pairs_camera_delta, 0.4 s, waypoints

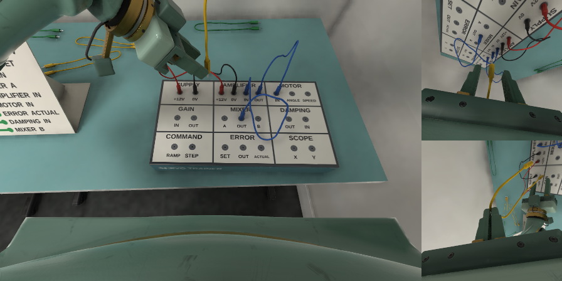R 20 -267 67, -11 -30 95, 7 95 31, 2. L -27 -146 348, 58 14 80, -32 -87 38, 40. Base. Head 0 66. Camera 502, 0 -40 -91

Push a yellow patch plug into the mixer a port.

R: position x=+0 y=+0 z=+0 rotation rx=+0.0 ry=+0.1 rz=+0.0 grip=-2 | L: position x=+15 y=-1 z=+11 rotation rx=+0.1 ry=-0.2 rz=+0.0 | base forward=+0 left=+0 turn_left=+0.0
